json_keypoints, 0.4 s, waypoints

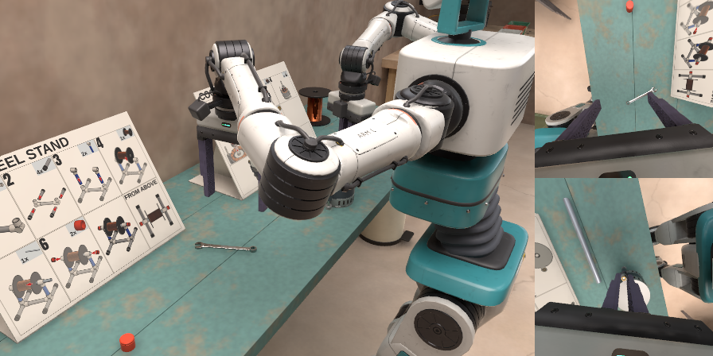R 315 -60 99, 1 0 -100, -92 39 -1, 15. L 330 381 178, 0 0 -100, 99 13 0, 108. Base. Camera -172 991 618, 51 -73 -45, -82 -58 0
{"right": {"points": [313.7, -59.7, 218.8, 330.8, -66.5, 98.9, 298.3, -52.6, 98.7]}, "left": {"points": [329.9, 380.6, 297.9, 393.7, 388.8, 177.9, 266.3, 372.3, 177.8]}, "base": [0.0, 0.0, 0.000]}

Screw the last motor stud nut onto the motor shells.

{"right": {"points": [313.8, -59.8, 218.8, 327.2, -66.0, 98.9, 301.8, -53.2, 98.7]}, "left": {"points": [329.7, 380.7, 297.7, 393.5, 389.1, 177.8, 266.1, 372.4, 177.6]}}
